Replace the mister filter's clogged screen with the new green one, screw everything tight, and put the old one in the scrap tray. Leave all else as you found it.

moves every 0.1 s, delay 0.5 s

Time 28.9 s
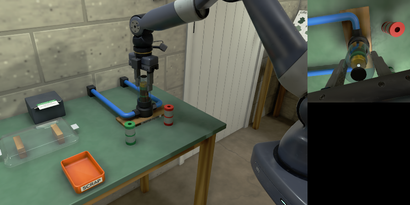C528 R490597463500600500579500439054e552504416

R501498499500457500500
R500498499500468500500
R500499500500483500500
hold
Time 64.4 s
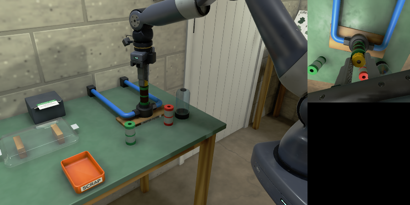C528 R490592463500600500539500592028e553503416

R500499499500446500500
R500499499500446500500
R500499499500445500500
R500499499500445500500
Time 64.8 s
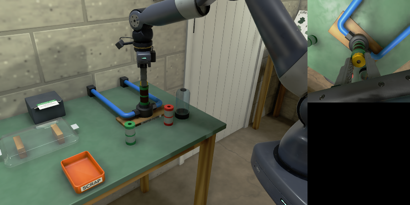C528 R490592463500600500478500598028e553503416

R500499499500445501500
R500498499500445501500
R500498499500445500500
R500498499500445500500
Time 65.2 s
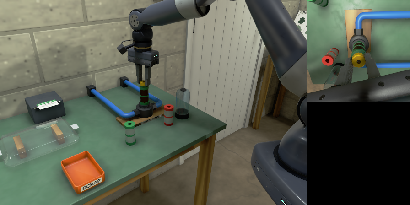C528 R490592463500600500414500551028e553503415

R500498499500446500500
R500498499500446500500
R500498499500446500500
R500497499500445500500
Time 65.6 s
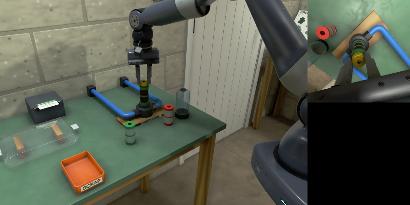C528 R490592463500600500404500472028e553502415

R500497499500446500500
R500497499500445500500
R500497499499445500500
R500497499499445500500
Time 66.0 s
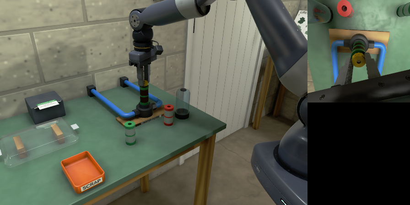C528 R491592463500600500455500411028e553502415

R500497499500445500500
R500497499500445500500
R500497498500446500500
R500497498500446500500
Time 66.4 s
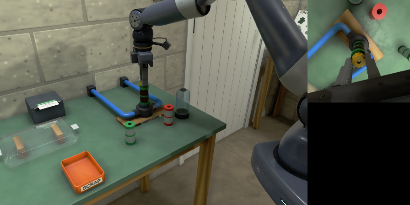C528 R491592463500600500535500406028e553502415

R501496498500445500500
R501496499500447500500
R500499499500456500500
R500500499500467500500
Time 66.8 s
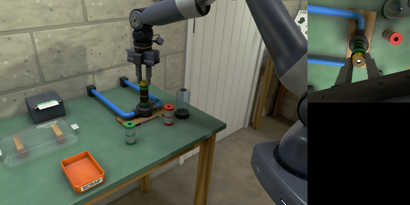C528 R491592463500600500593500462028e553502415

R501499499500482500500
R501499499
hold
hold
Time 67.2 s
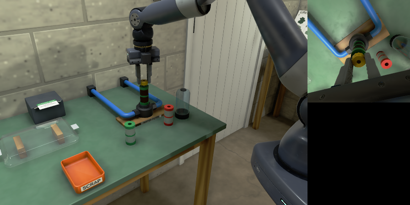C528 R490591463500600500591500541028e554502415

R501492499
R501485499
R502482494
R505486488
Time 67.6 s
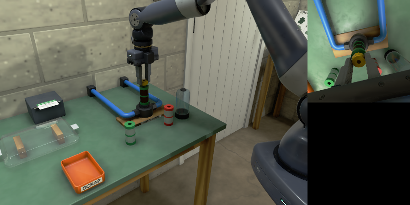C528 R490591463500600500574500567028e554502415

R508497477
R510511468
R511520462
R512524460
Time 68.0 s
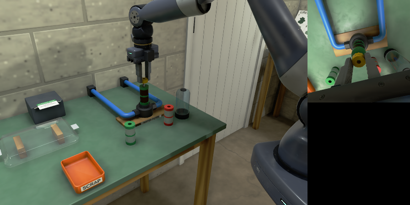C528 R490588463500600500574500567028e554501415

R512528461
R512533463
R509538469
R507541475
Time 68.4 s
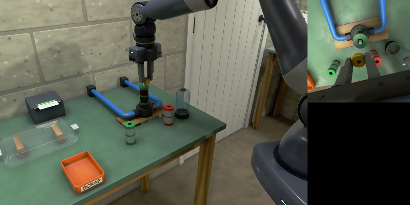C528 R493588454500600500574500567028e558496409

R505540484
R503533492
R502524497
R501516499
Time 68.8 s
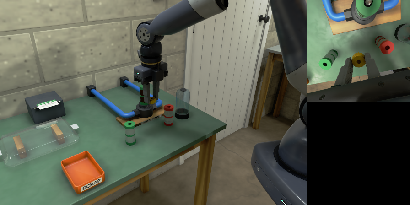C528 R499600437500600501574500567028e559493403

R501507500
hold
hold
hold
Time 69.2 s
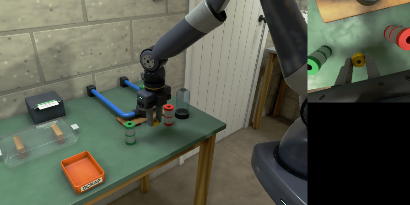C528 R501617430500600500574500567028e553497403

R500508500
R500516500
R500515500
R501510500
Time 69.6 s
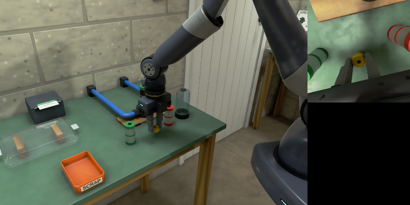C528 R501621429500600500574500567028e551499404

hold
R501501500
hold
hold
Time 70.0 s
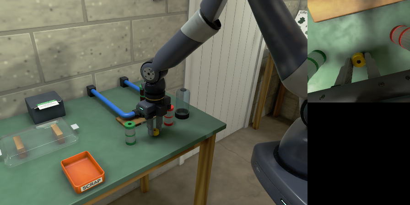C528 R501626429500600500574500567028e549501405

R501502500500500500517
hold
hold
hold
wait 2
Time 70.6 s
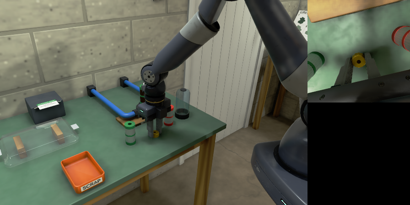C528 R501627429500600500574500567028e548502406

R501491500
R501476500
R501462502500501500509
R501453505
R498449512
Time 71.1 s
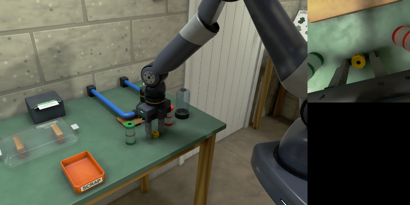C528 R501628429500600500574500567045e547502406

R495448520
R492455529500501500500
R489462538
R487470543
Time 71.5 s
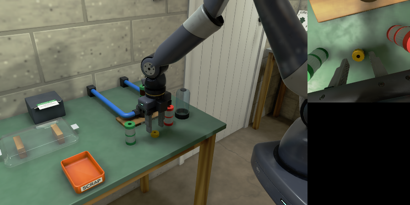C528 R501619430500600500575500567046e552498404

R486476546500501499500
R487486541
R490498533500501500500
R494513522
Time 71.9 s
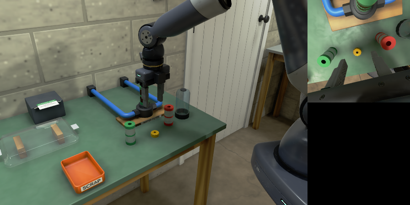C528 R499597438499600500575500566054e560492403

R498528510
R500534502
R501531500500501500500
R501523500500501500460
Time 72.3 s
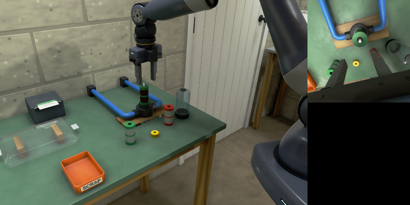C528 R493587457500600500576500565054e557498411

R500516500500501501460
R500508499501501501460
R501502499501500500460
R501500499500500500464
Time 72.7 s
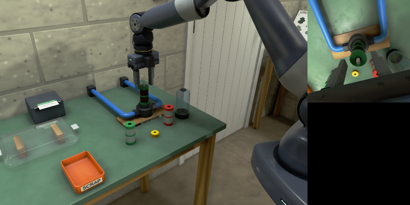C528 R491597463500600500576500564054e552504416

hold
hold
hold
hold
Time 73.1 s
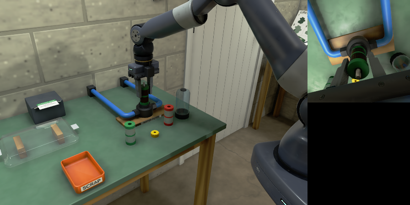C528 R491605463500600500578500563036e550506418

R500490499
R500478499
R501462499
R501451500
R501450500
R500455499
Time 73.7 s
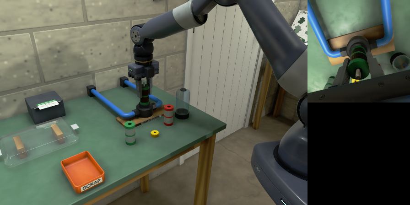C528 R491605463500600500577500563035e550506418

R497469494
R495482489
R495490489
R497493493
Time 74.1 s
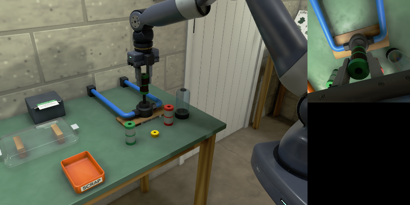C528 R491590463500600500577500563035e554502415

hold
R500499499
hold
hold
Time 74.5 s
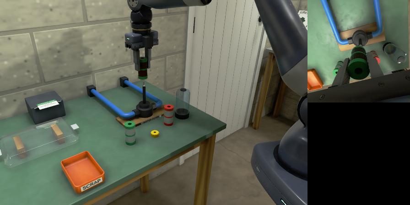C528 R489576460500600500578500563035e556498412

R495502488
R488506476
R482509464
R478511458
R478512456
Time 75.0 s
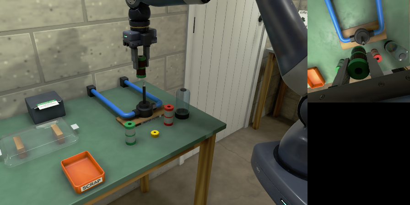C528 R489575459500600500578500563035e556498411

R479513455
R479512457
R479512456
R479512456
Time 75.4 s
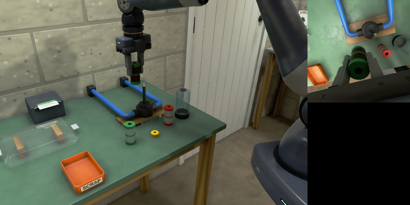C528 R483578447500600500577500563035e554498407

R479512455
R478513454
R478512455
R478512454
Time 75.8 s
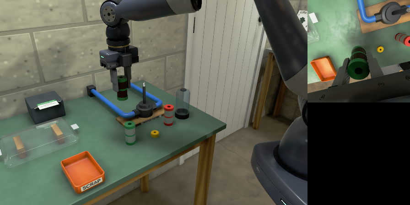C528 R473584428500600500578500563035e549499400

R479513454
R479514454
R480514455
R484518465
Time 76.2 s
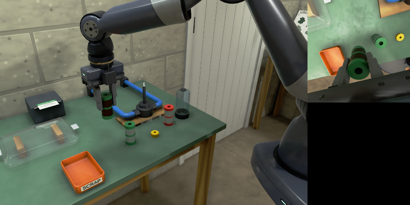C528 R464589408500600500578500563035e543502392

R488521475
R493519487
R498514495
R500507499
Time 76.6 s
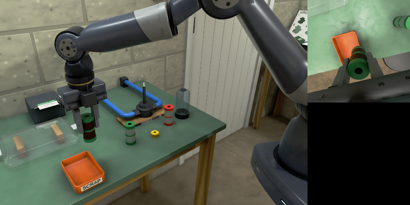C528 R455595387500600500578500563035e535508383

hold
hold
hold
hold
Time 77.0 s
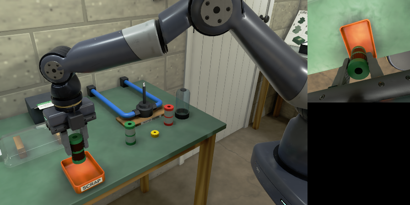C528 R450604378500600500578500563035e530515378

R501499501
R502499502
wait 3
R501513501
R501526501
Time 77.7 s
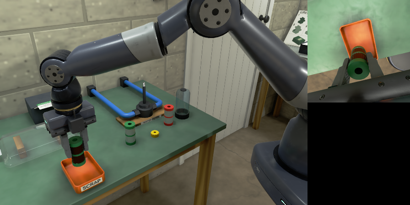C528 R450605378500600500577500563035e529516378

R501529501
R501523501
R501516501
R501511500
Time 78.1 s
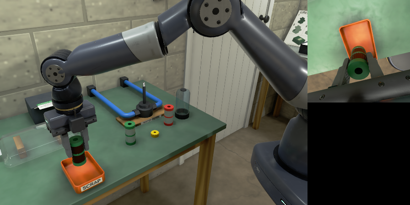C528 R450605378500600500578500563035e529515378

R502504500
hold
hold
hold
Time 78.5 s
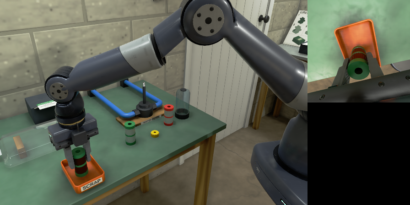C528 R450616378500600500577500563035e526520378

R501501500500500500519
hold
hold
R501499500
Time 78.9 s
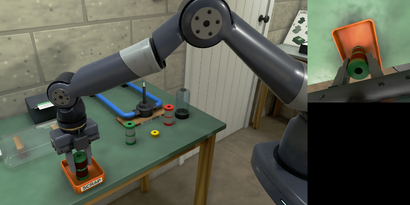C528 R450619378500600500578500563035e526521378

hold
hold
R501492501
R500480501
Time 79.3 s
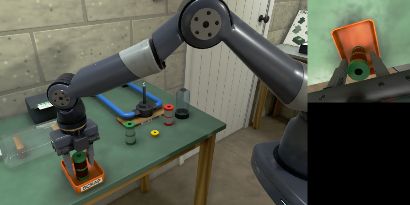C528 R450619378500600500578500563053e526521378

R501468502
R503460502
R507461506500500500504
R512469513
R520482523
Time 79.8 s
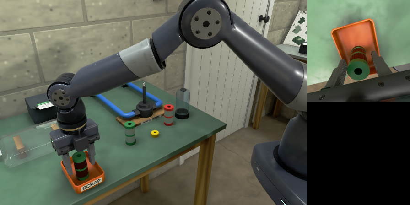C528 R451618378500600500577500563054e526520378

R526494531
R531501537
R532504538
R532505539
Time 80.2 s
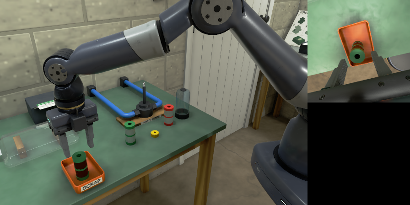C528 R452603380499600500577500563055e531513379

R532505541
R530505539
R526505533
R521505525
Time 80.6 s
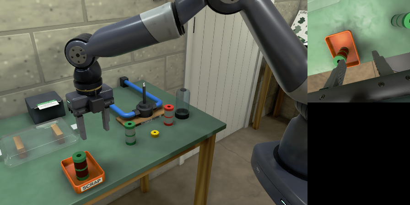C528 R462599392500600500578500563058e538505384

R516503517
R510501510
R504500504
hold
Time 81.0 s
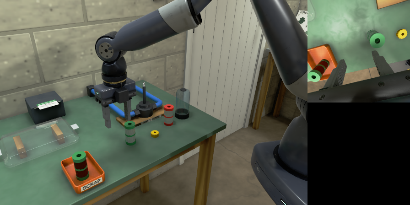C528 R475602410499600500577501563058e546500392

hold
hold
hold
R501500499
